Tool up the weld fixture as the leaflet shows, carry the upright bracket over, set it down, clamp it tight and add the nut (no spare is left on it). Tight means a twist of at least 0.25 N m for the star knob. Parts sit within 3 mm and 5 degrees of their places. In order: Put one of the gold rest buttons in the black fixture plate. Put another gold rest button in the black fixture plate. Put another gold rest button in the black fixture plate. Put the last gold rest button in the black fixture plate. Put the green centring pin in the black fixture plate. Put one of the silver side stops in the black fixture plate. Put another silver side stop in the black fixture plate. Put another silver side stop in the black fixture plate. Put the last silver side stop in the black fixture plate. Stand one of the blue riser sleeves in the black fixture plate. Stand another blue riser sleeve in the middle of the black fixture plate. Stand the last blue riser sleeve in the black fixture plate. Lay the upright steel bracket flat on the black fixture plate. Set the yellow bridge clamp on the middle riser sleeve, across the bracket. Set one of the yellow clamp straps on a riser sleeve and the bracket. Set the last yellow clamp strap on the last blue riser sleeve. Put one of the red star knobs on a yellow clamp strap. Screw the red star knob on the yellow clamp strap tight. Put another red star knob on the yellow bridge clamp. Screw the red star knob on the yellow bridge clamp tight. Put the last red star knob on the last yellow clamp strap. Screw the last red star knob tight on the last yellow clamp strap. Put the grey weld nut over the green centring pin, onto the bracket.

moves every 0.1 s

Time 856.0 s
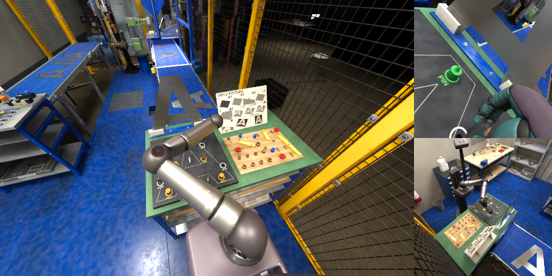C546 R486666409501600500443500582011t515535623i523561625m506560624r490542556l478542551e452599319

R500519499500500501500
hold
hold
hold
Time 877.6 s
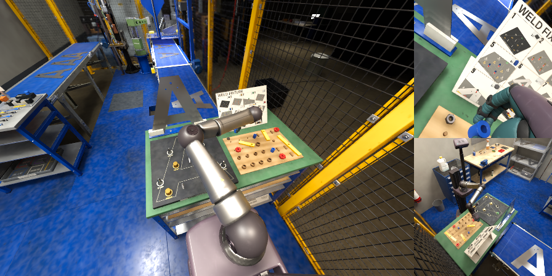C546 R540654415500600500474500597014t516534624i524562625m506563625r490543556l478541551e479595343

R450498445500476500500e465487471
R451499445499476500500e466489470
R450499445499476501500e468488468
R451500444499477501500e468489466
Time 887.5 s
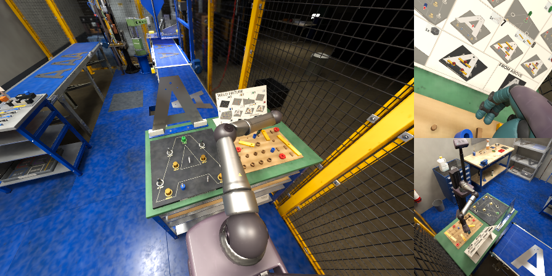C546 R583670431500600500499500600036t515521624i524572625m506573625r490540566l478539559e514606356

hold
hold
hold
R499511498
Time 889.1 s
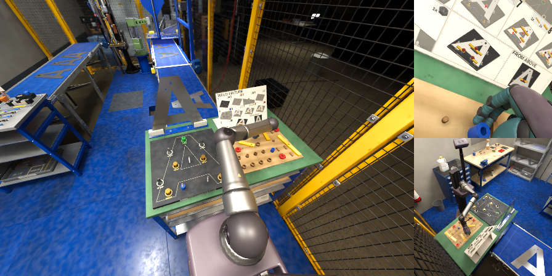C546 R582682430500600500500500600019t515529625i524562626m506564625r490540566l478539559e513612357

Rt503522492i498489496m499489495r500500497l501501498
Rt503529488i497485494m500486493l501501497
Rr500500497
Rt502528489i497484494m500485494r500500497l500500498
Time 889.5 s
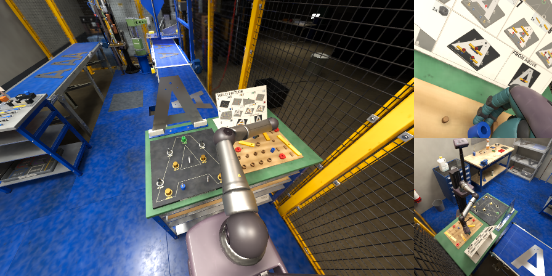C546 R582682430500600499500501600015t516532624i524561625m507563625r490540562l479540556e513612357

Rr500500497l500500498
Rt502528488r500500497l500501498
hold
Rt503527489i498486495m499486494r500501497l500501498
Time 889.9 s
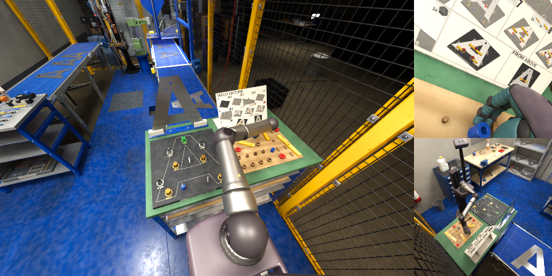C546 R582682430500600500500500600015t515532624i524560625m507563625r490540559l479541554e513612357

hold
Rt503525490l500501498
Ri497487495r499501499
R499499499t502524491m499487494
Rt502523491r500501499l500500499
hold
R499499499i497488495r500502499
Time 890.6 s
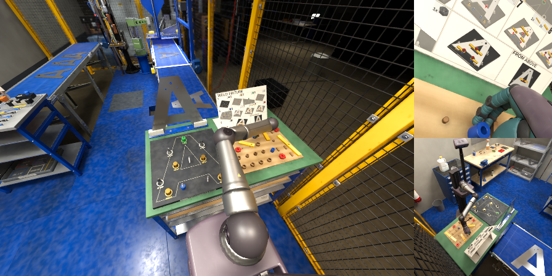C546 R582682430500600500500500600014t515532624i525560625m507562625r490542556l478542551e513612357

hold
Ri497488496
Rt503524490
R500492499
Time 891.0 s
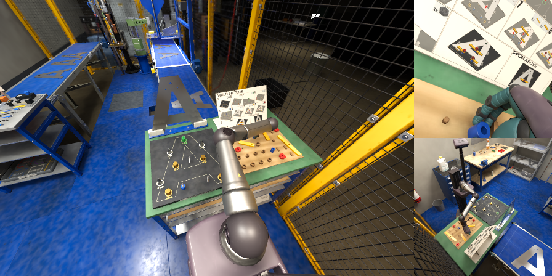C546 R582682430500600500500500600015t515532624i525560625m507562625r490543556l478542551e513612357

R500481499t503525490i497487495
R500465499
R499449499
R492441495500498500500
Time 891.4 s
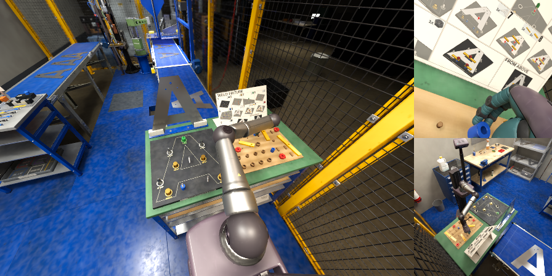C546 R582673430500600500500500600014t515532624i525560625m507562625r490543556l478542551e512607356

R480440489500496500500i496486495m499486494e480469492
R465451481500493500500e467472489
R450468474500490500500e455477485
R440483469500488500500e448479481
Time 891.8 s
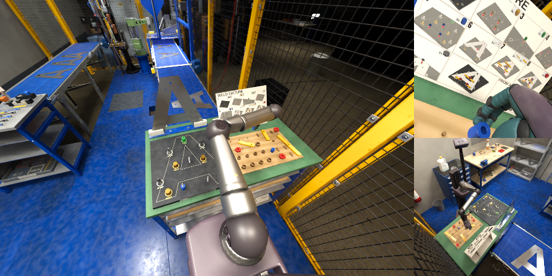C546 R573656426500600500493500600015t515532624i524561626m507562625r490543556l478542551e503598353

R435492467500487500500e445484478
R434497466500487500500e446485475
R433499465499486500500e448488473
R433499465499486501500e450488470
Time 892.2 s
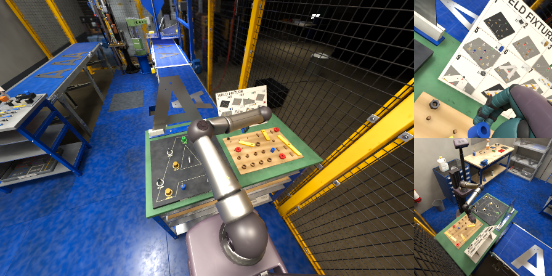C546 R552654416500600501479500598015t515532624i524561626m507562625r490543556l478542551e486592345

R433499465499486501500e451489467
R433499466500486500500e453490464
R433499466500487500500e455490460
R433499466499487500500e457491458
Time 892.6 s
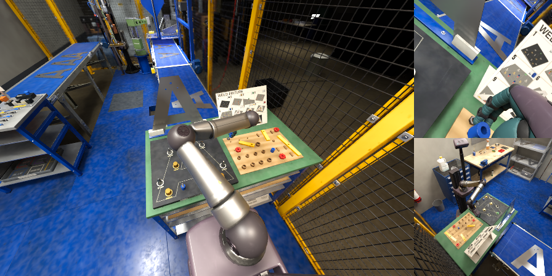C546 R530654405500600501464500593015t515532624i524561626m507562625r490543556l478542551e470589334

R434499465499487501500e460492456
R434499465499486500500e462493453
R434499465500486500500e464494450
R434499466500486500500e467494448
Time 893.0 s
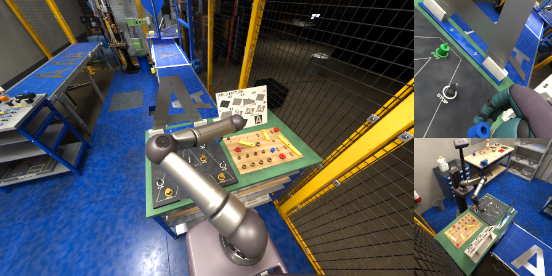C546 R508654394501600500450500587015t515532624i524561626m507562625r490543556l478542551e457586319

R434499466500487501500e470495447
R435499466499487501500e474495446
R435499466499487501500t502524491e477497445
R436502467499487500500e480500446
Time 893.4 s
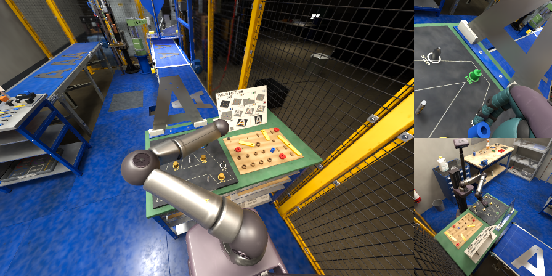C546 R486653383500600500438500579015t515532624i524561626m507562625r490543556l478542551e447584301

R439508468500487500500e483504450
R450516474500490500500e487508462
R468525482500493501500e490512479
R484524491
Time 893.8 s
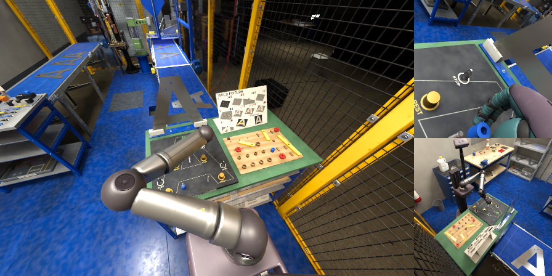C546 R469658375500600500429500570015t515532624i523560626m507562625r490543556l478542551e443586288

R495517496
hold
hold
R501499499
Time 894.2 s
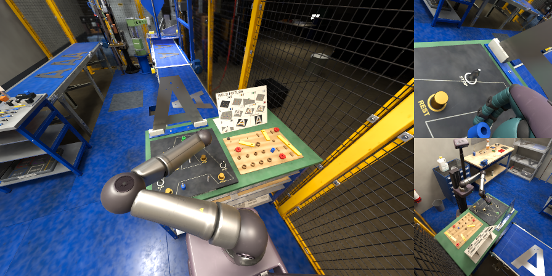C546 R467662374500600500428500569015t515532624i523560626m507562625r490543556l478542551e442588287

Rt501524491i498487495m499487494
hold
hold
hold
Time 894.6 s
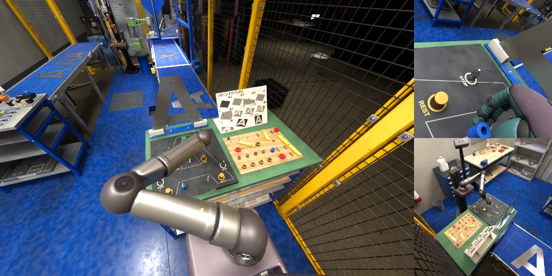C546 R467662373500600500428500570014t514532624i524560625m506562625r490543556l478542551e442588287

R502499500
hold
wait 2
R502503500
R503507500
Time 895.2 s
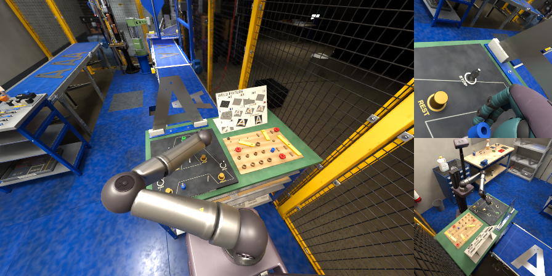C546 R467663374500600500428500570014t514532624i524560625m506562625r490543556l478542551e442588288

R503510500
R502510499
R502507499
hold
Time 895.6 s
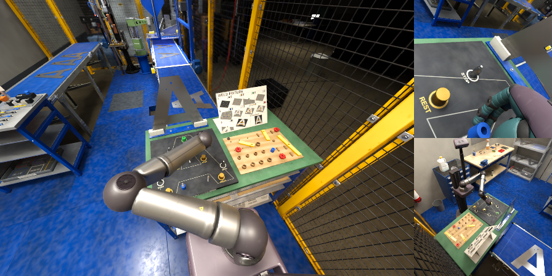C546 R467666374500600500428500569014t514532624i524560625m506562625r490543556l478542551e442590289

hold
hold
hold
R501509499
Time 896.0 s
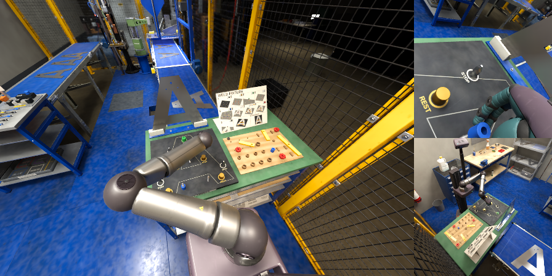C546 R468666374500600500428500569014t514532624i524560625m506562625r490543556l478542551e442590289

R501519499
R501527499e496518506
R501528500
R501524499
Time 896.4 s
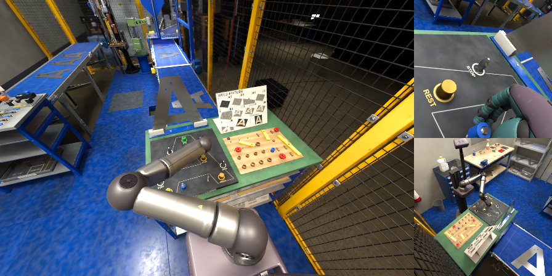C546 R468674374500600500428500570014t514532624i524560625m506562625r490543556l478542551e441594291

R501518499
R501511499
hold
hold
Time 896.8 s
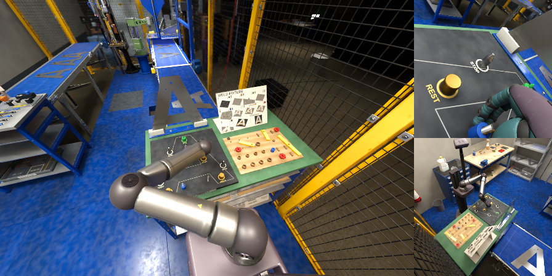C546 R468678374500600500428500570014t514532624i524560625m506562625r490543556l478542551e440597292

hold
Rt501513496i499493498m500493497
Rt500501500i500500501m500499500
Rt500498500i500502500m500502500
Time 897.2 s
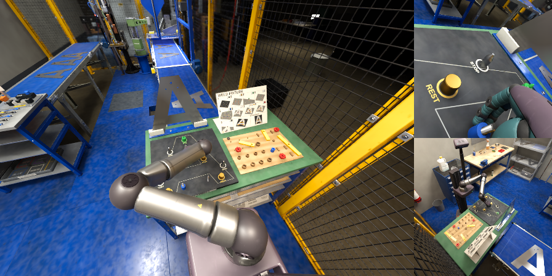C546 R467678374500600500428500570017t514530624i524560626m506563625r490543556l478542551e440597292

Rt500496500i500504500m500504500
Rt500495500i500508499m500506500r500499502l500499501
Rt501496500i499508499m500506500r500496504l501498505
Rt501498500i499504500m500502500r500499505l500499504
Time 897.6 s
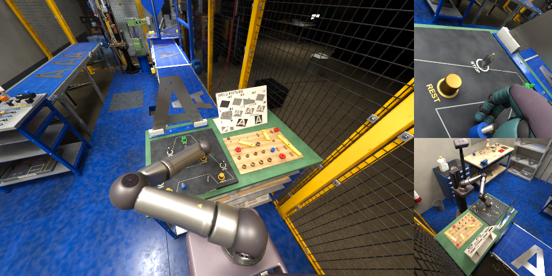C546 R467678374500600500428500569029t514525624i524568625m506569625r490541559l478540554e440597292

Rt501500500r500499503l501498504
R501492500t500496500i500504500m500503500r500501504l501499504
R501480500l501499504
R501465499r500500503e503482491
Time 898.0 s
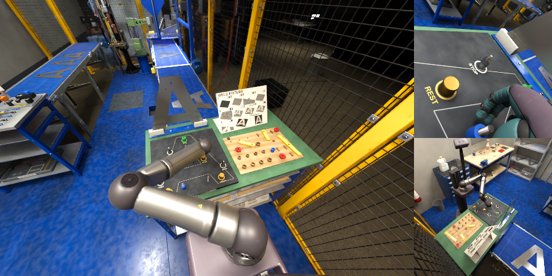C546 R467675374500600500428500570035t515522624i524572625m506572625r490541563l479539558e441595291

R502452499r500500502e504476487
R511449501500501500500e506475492
R528454504500504500500r500499501e510476505
R546466507500507500500r500499501e512482519
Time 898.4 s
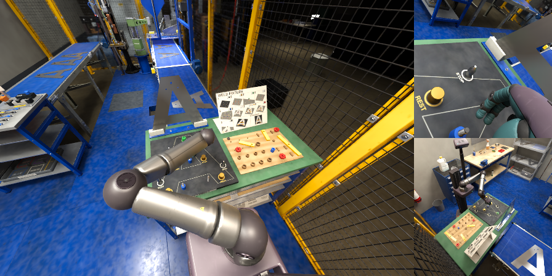C546 R472659375500600500430500571037t515521624i524573625m506572625r490541565l479539559e443588289

R560479510500510500500e514488532
R566490511500511500500e517493541
R569495512500511500500e520496547
R571497511500512500500e523498549
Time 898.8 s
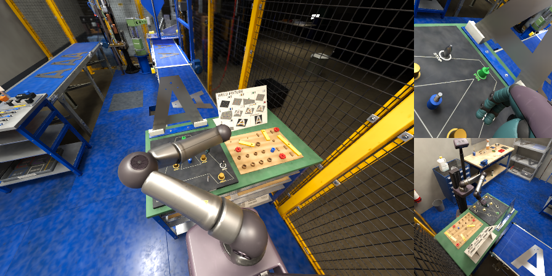C546 R493656378500600500439500579037t515521624i524573625m506572625r490540566l479539559e448584301

R572498511500512500500e526499550
R571498511500512500500e530499550
R571498511500511500500e533500550
R571498511500511500500e536501548
